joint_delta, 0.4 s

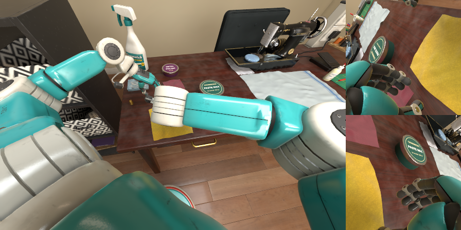R joints 97 -13 -95 98 -129 97 -63, 296 141 848, 2 11 -99, 100 -8 1, 35, tips 10 8 82, 14 53 83, 3 52 83, -8 52 80, -19 53 72. L joints -5 77 19 106 102 -69 -40, 313 287 848, 0 0 -100, -66 75 0, 21, tips 11 -20 81, 14 -49 82, 3 -53 82, -8 -53 80, -19 -55 72. Torso joints 258. Camera 115 46 1137, 47 34 -81, 58 -81 0

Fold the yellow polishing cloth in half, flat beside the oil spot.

R413443489457422525506479t500507500i500494500m500497500r500499500l500499500 L790447196440472483431508t500507501i500499500m500503500r500503500l500503500
